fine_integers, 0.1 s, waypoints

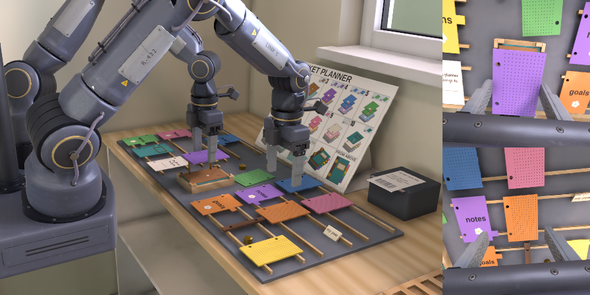R 525 -230 110, 0 0 -100, 1 -100 0, 83. L 443 1 95, -1 0 -100, 1 -100 0, 69. Base. Camera -88 -1059 552, 45 82 -35, 88 -48 1
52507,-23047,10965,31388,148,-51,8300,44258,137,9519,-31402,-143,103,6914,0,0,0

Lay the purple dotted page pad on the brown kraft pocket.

52516,-22975,10979,31414,1,-18,8300,44187,165,9238,-31418,0,17,6114,-28,3,-3
